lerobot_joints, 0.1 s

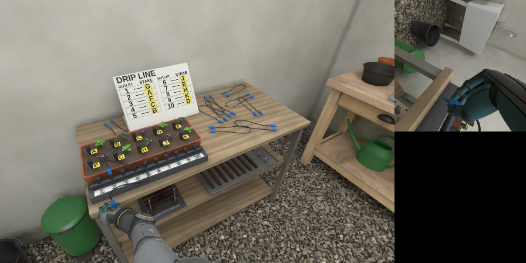R joints 73 -22 100 134 -22 -31 -36, 478 228 878, 88 -14 -45, 14 99 -2, 8, tips 13 27 104, 18 47 106, 3 48 105. Torso joints 410. Base. Camera -14 125 1544, 71 -32 -63, -41 -91 0
{"j1.pos": 73.2, "j2.pos": -21.5, "j3.pos": 100.2, "j4.pos": 134.3, "j5.pos": -22.4, "j6.pos": -30.7, "j7.pos": -36.1, "grip.pos": 10, "thumb_x.pos": 13.1, "thumb_y.pos": 27.1, "thumb_z.pos": 104.2, "index_x.pos": 18.2, "index_y.pos": 46.9, "index_z.pos": 105.5, "middle_x.pos": 2.8, "middle_y.pos": 48.0, "middle_z.pos": 105.1, "t1.pos": 410.3, "forward.pos": 0.0, "left.pos": 0.0, "turn_left.pos": 0.0}

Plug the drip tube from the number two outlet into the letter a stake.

{"j1.pos": 69.7, "j2.pos": -19.2, "j3.pos": 96.7, "j4.pos": 133.8, "j5.pos": -23.2, "j6.pos": -28.2, "j7.pos": -37.1, "grip.pos": 0, "thumb_x.pos": 15.4, "thumb_y.pos": 44.0, "thumb_z.pos": 98.3, "index_x.pos": 17.0, "index_y.pos": 35.1, "index_z.pos": 100.6, "middle_x.pos": 3.2, "middle_y.pos": 43.1, "middle_z.pos": 103.0, "t1.pos": 434.5, "forward.pos": -0.2, "left.pos": 0.1, "turn_left.pos": 0.0}
